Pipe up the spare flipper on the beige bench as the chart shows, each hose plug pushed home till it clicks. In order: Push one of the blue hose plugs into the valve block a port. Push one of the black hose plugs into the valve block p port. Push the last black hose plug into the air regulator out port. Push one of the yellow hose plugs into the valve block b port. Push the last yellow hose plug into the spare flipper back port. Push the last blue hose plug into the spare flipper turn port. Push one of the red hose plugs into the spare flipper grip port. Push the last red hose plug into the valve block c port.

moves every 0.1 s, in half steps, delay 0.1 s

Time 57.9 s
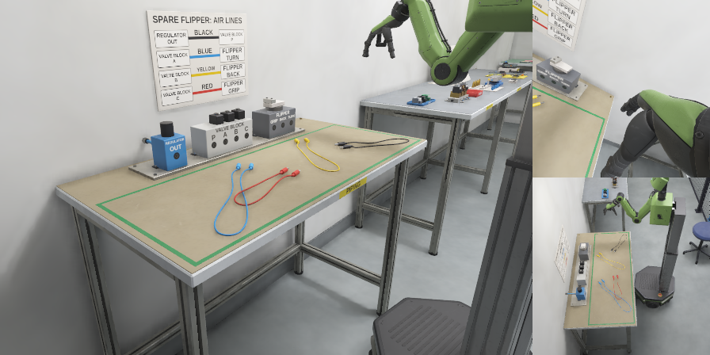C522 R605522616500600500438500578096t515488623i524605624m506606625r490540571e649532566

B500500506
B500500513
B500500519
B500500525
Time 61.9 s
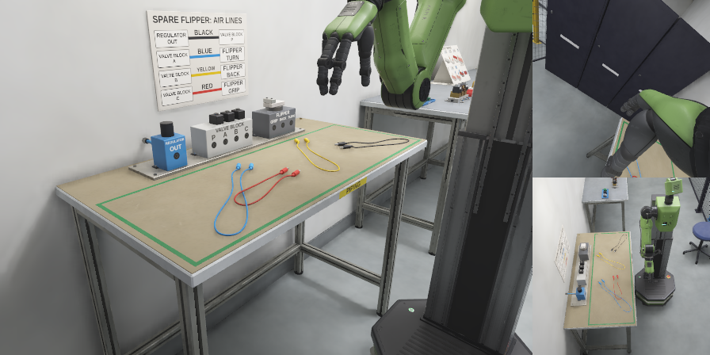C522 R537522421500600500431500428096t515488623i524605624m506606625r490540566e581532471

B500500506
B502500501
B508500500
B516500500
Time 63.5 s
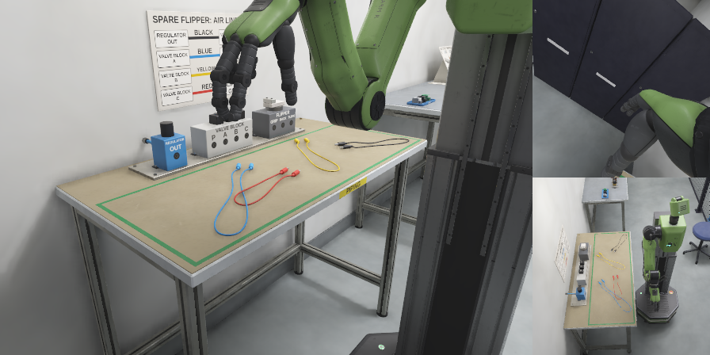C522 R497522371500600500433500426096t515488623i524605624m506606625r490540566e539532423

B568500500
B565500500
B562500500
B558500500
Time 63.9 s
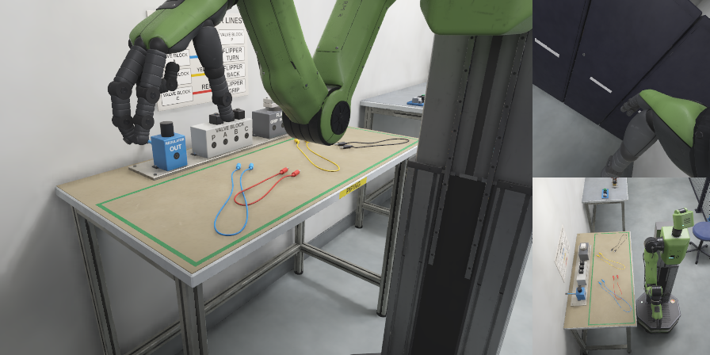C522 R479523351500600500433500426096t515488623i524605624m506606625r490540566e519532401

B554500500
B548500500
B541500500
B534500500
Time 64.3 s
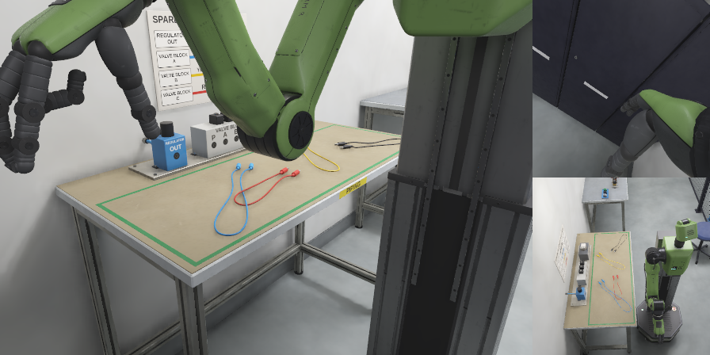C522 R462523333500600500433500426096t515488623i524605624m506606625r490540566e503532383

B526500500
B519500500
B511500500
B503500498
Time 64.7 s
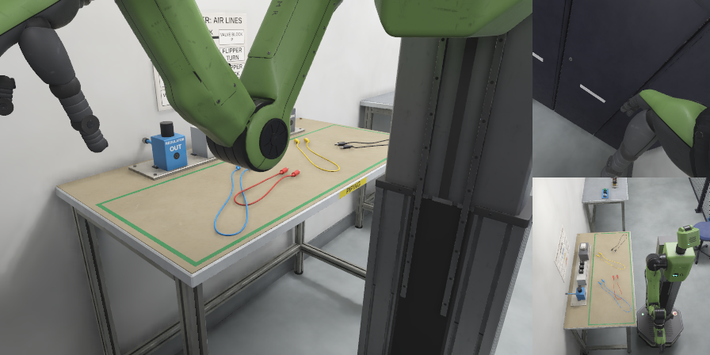C522 R453523322500600500433500426096t515488623i524605624m506606625r490540566e495532374

B500500492
B499500482
B500500472
B500500462
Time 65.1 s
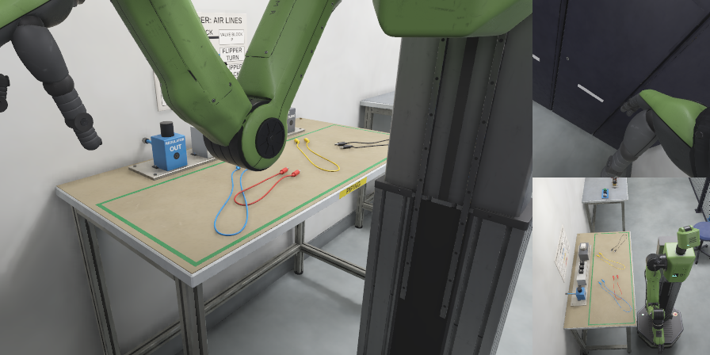C522 R450522324500600500431500428096t515488623i524605624m506606625r490540566e494532375

B500500452
R500500502 B500500444
B500500437
B500500432
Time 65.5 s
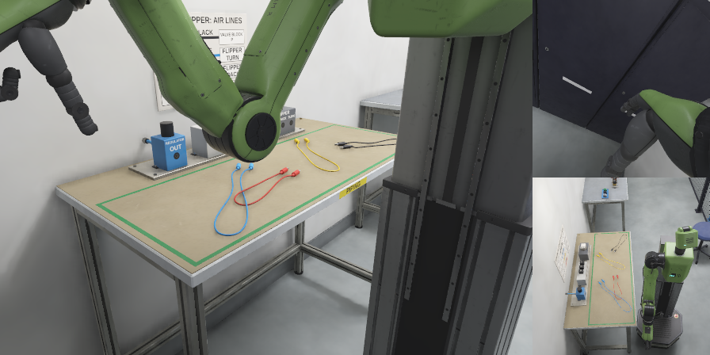C522 R441522341500600500422500438096t515488623i524605624m506606625r490540566e492532386

B500500427
R498500500 B500500424
B500500422
B500500421
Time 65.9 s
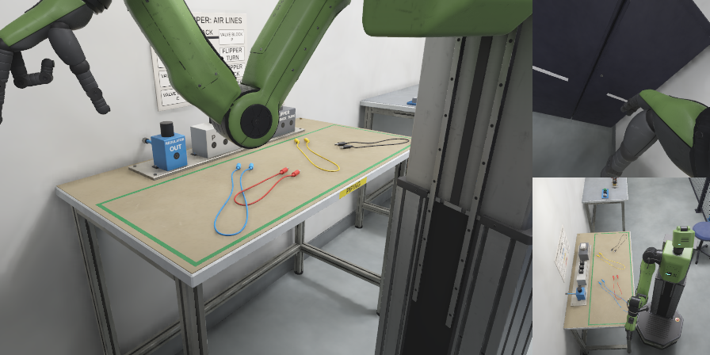C522 R433523371500600500410500457096t515488623i524605624m506606625r490540566e492532403

B500500422
B500500426
B500500429
B500500434
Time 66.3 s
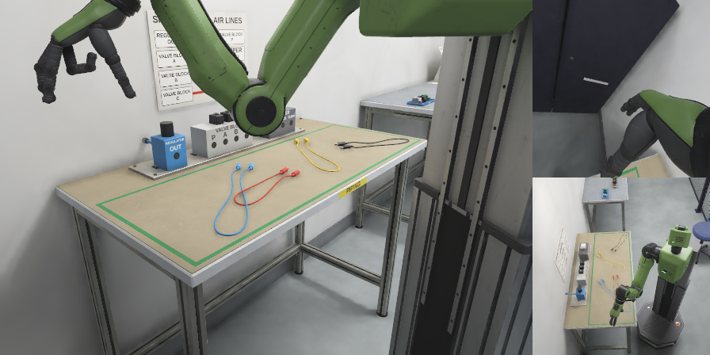C522 R432522400500600500403500477096t515488623i524605624m506606625r490540566e497532421

B500500440
B500500448
B500500457
R500500498 B500500467
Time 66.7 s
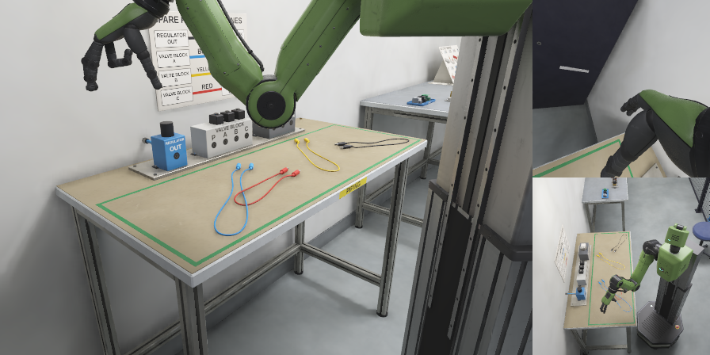C522 R436522429500600500400500498096t515488623i524605624m506606625r490540566e503532434

B500500476
B500500486
R500500498
hold
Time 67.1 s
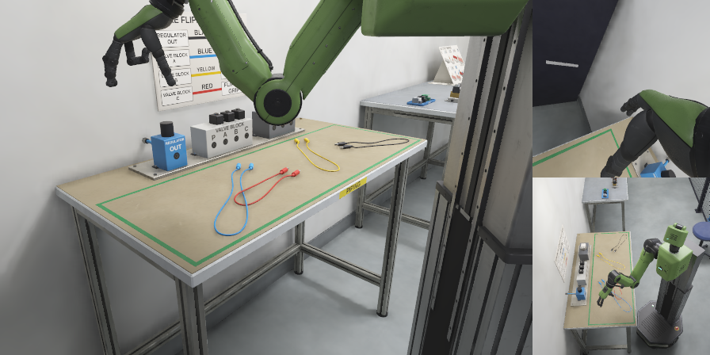C522 R440522439500600500400500506096t515488623i524605624m506606625r490540566e507532439

hold
hold
hold
R505512518498512498500t500502501i500496501m500498500
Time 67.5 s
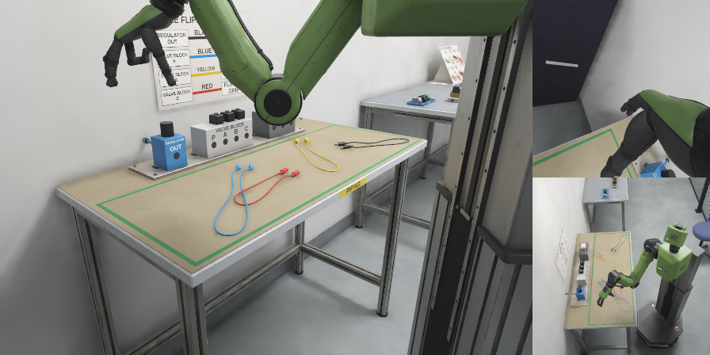C522 R440522439500600500400500506096t515488623i524605624m506606625r490540566e507532439

R508524536494528496500t500510501i500486501m500489500
R512536551490540494500t500511501i500486501m500488500
R515544561490546492500t500513501i500489500m500488500
R517546565490550492500t500512500i500490500m500488500
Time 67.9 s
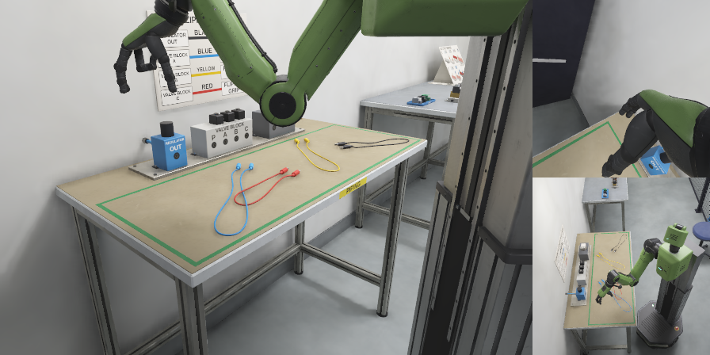C522 R441527445502600495403503524084t515496624i524593626m506597625r490540566e510534445

R517546563490550492500t500513500i500489500m500488500
R517546563492550492500t500512500i500489500m500488500
R517548563492550492500t500512500i500489500m500488500
R519548563494550492500t500510500i500489500m500488500
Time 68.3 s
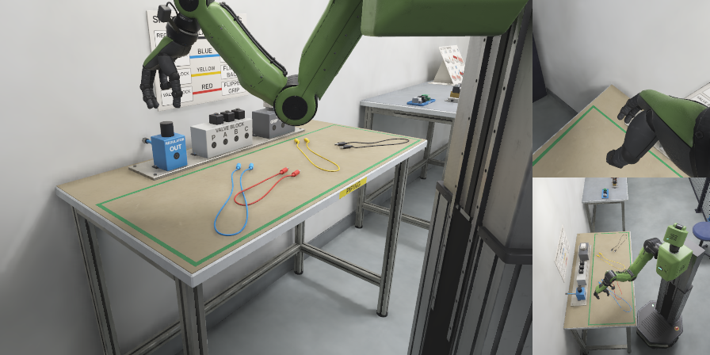C522 R445538459505599486419512558057t515511624i524581626m506583625r490540566e517536456

R519546561494552492500t500509500i500494500m500490500
R517546559494552492500t500502500i500495500m500495500
R517546559496550492500t500503500m500497500
R519546557498550492500t500500499
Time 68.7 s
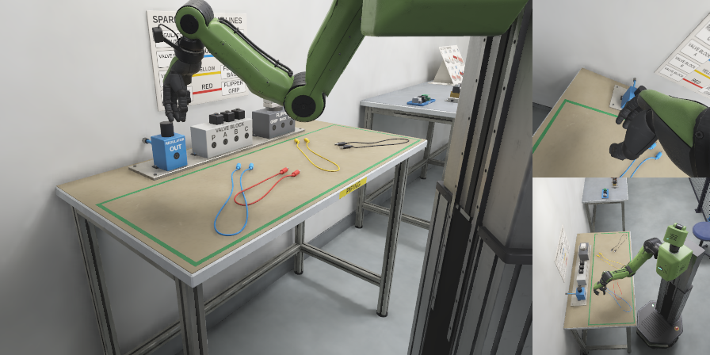C522 R448547470504598479444519581036t515521625i524571626m506571625r490540566e523535465

R519544557498552492500t500509499i500495499m500495499r500500498
R519544555498552492500t500503500i500500499m500499500r500500499
R518544553500550492500t500506499i500497499m500497499
R518544553500550492500t500498500i500503500m500502500r500500501
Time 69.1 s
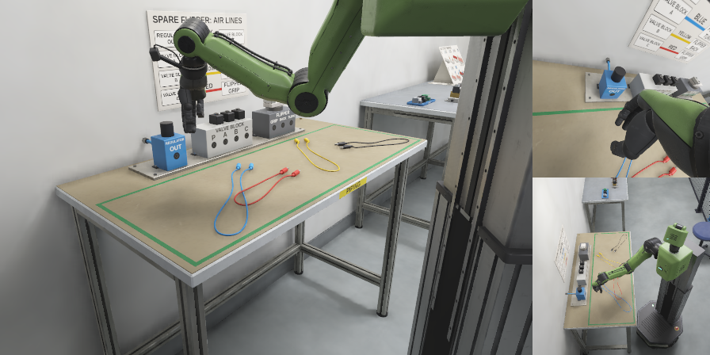C522 R452557482501597476481524595028t515525624i524567625m506568625r490540566e525534470

R518542551502552492500
R520542549502552490500
R520540547504550490500t500499501
R520538545504550492500
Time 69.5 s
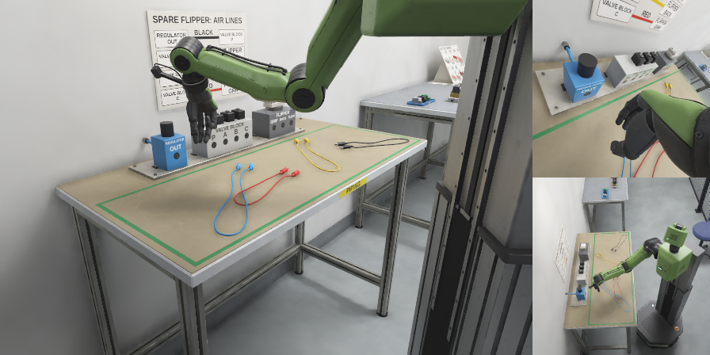C522 R456568495498597476526524594030t515525624i524569625m506569625r490540566e523531474

R522538541506550490500
R522534539506550490500
R524532537508550490500
R526528533507550488500
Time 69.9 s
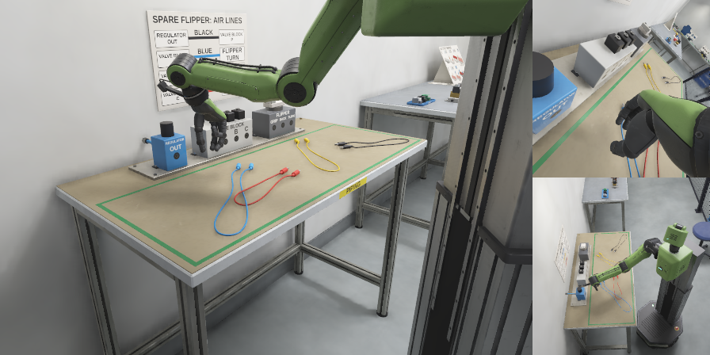C522 R460577504497598480561518577030t515524625i524570625m506569625r490540566e518528475

R527524529507550486500
R529520525509548486500
R531516521511548485500
R533512517513548485500
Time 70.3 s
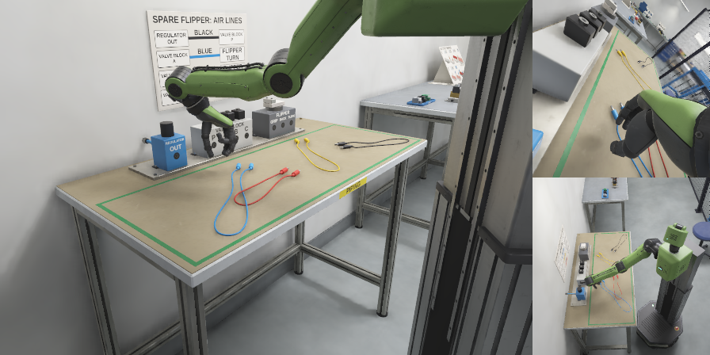C522 R466583511501599487587506549030t515524625i524570625m506569625r490540566e511523476

R535512514513546483500
R537512510513546483500
R536510508513544483500
R530506505511534487500
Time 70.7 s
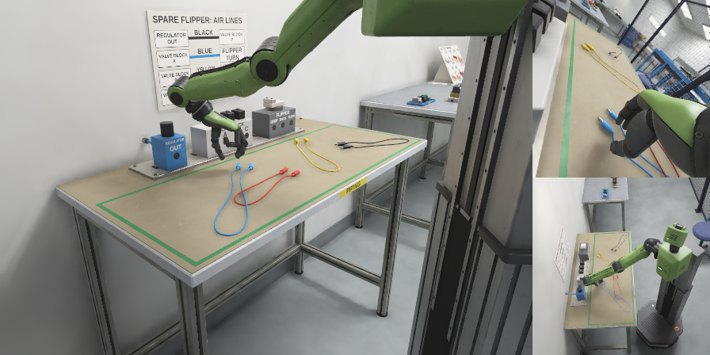C522 R474586515509599495599491515030t515524625i524570625m506569625r490540566e503516478

R520504501508524492500
R512502499504512496500
hold
hold
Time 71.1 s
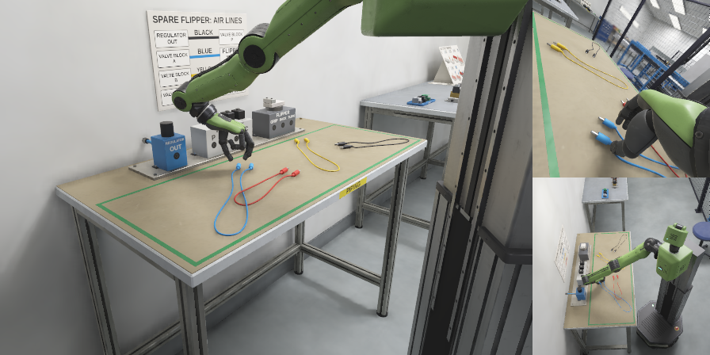C522 R479587515515599499599485495030t515524625i524570625m506569625r490540566e498510479

hold
R498520504510490508500
R498538506519482515500
R502542502517484515500
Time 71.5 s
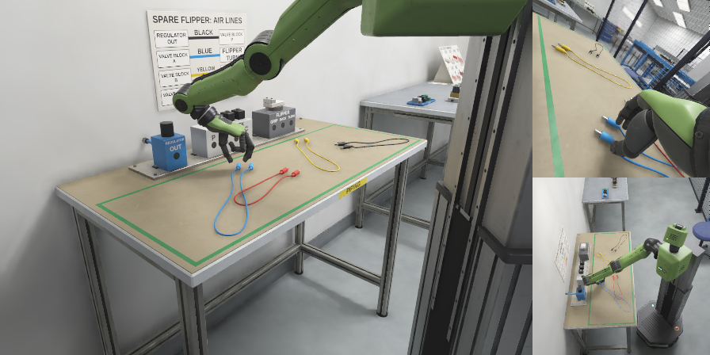C522 R478589516513599503599487497030t515524625i524570625m506569625r490540566e501514478

R502534500511490514500
R500520498
R500508498500498502500
Rt500498500
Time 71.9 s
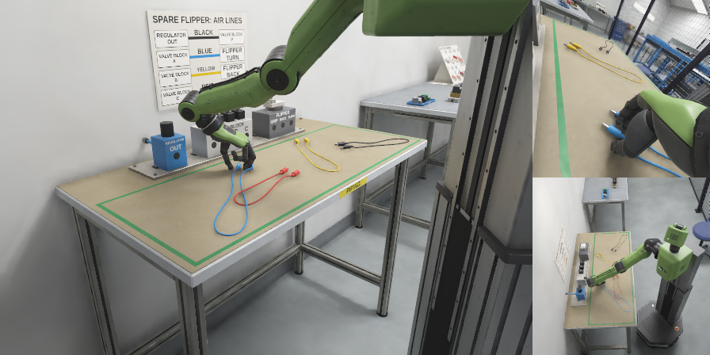C522 R478595517503599512600496504029t515526624i524570625m506569625r490540566e510522476

Rt499497500
R504506500t499502500i500497500m500497500
R504504500m500496501
Ri500496501
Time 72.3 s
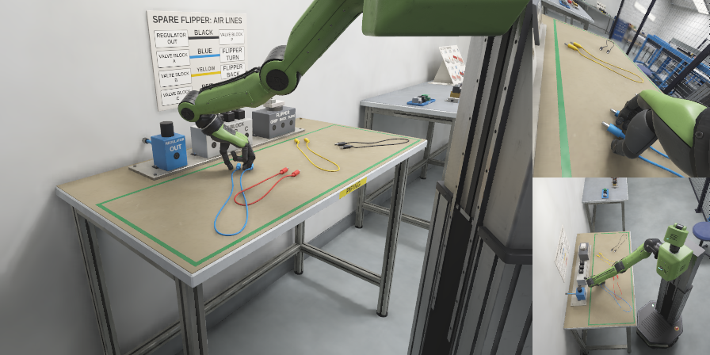C522 R478595517503599512600496505026t515527624i524568625m506568625r490540566e510522476

R504504498t500503500i500496500m500495500
Rt500504500i500496500m500495500
Rt500504500i500494500m500494500
Rt500504500
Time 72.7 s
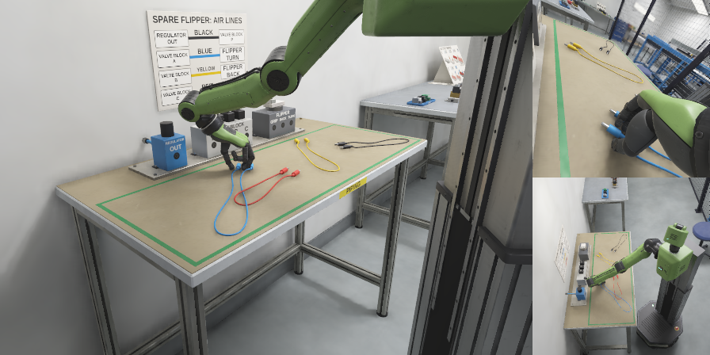C522 R478595517504599512600496505021t515529624i524564625m506565625r490540566e510523476

Rt500504500i500495500m500494500
R500504500500500500500t500504500i500494500m500494500
R498504500t500504500i500494500
Rt500499500i500499500m500494500
